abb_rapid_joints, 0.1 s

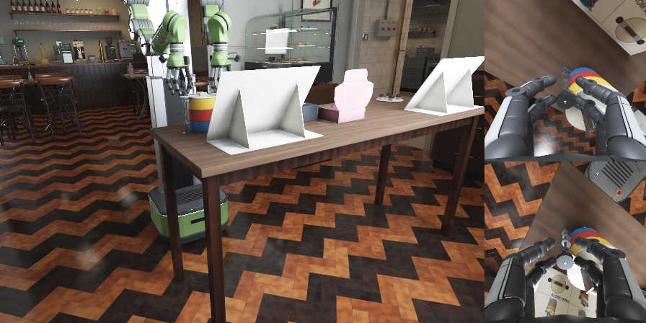R joints -3 9 45 57 123 143 1, 563 -177 994, 0 0 -100, -57 82 0, 29, tips 18 -23 146, 18 22 147, -18 22 147, -18 -23 147. L joints -21 25 39 38 135 128 -80, 589 -1 992, 0 0 -100, 56 -83 0, 28, tips 18 23 147, 18 -22 147, -18 -22 147, -18 23 147. Torso joints 825. Base. Camera 1823 -597 1160, -82 46 -34, 49 87 -2
T_ROB_R: MoveAbsJ [-2.6,8.8,44.5,57.2,123.5,143.1,1.4], vmax, fine, tool0;
T_ROB_R: g_MoveTo 28.7;
T_ROB_R: Set_thumb [18.4,-22.6,146.4];
T_ROB_R: Set_index [18.4,22.2,146.5];
T_ROB_R: Set_middle [-18.4,22.4,147.3];
T_ROB_R: Set_ring [-18.4,-23.0,146.9];
T_ROB_L: MoveAbsJ [-21.4,24.9,38.9,38.3,134.6,127.5,-79.7], vmax, fine, tool0;
T_ROB_L: g_MoveTo 28.5;
T_ROB_L: Set_thumb [18.3,22.8,146.6];
T_ROB_L: Set_index [18.4,-21.7,146.5];
T_ROB_L: Set_middle [-18.4,-22.4,147.3];
T_ROB_L: Set_ring [-18.4,22.8,147.0];
Set_torso [825.3];
Set_base [0.0,0.0,0.0];

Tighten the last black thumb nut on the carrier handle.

T_ROB_R: MoveAbsJ [-2.2,8.4,46.4,55.0,124.8,141.4,-10.8], vmax, fine, tool0;
T_ROB_R: g_MoveTo 33.7;
T_ROB_R: Set_thumb [18.4,-25.0,146.1];
T_ROB_R: Set_index [18.4,25.2,146.3];
T_ROB_R: Set_middle [-18.4,26.1,146.4];
T_ROB_R: Set_ring [-18.4,-25.4,146.5];
T_ROB_L: MoveAbsJ [-21.2,24.1,38.3,40.8,133.2,129.6,-67.5], vmax, fine, tool0;
T_ROB_L: g_MoveTo 34.3;
T_ROB_L: Set_thumb [18.3,25.2,146.5];
T_ROB_L: Set_index [18.4,-25.1,146.8];
T_ROB_L: Set_middle [-18.4,-25.9,146.7];
T_ROB_L: Set_ring [-18.4,25.2,146.5];
Set_base [0.1,0.0,0.0];
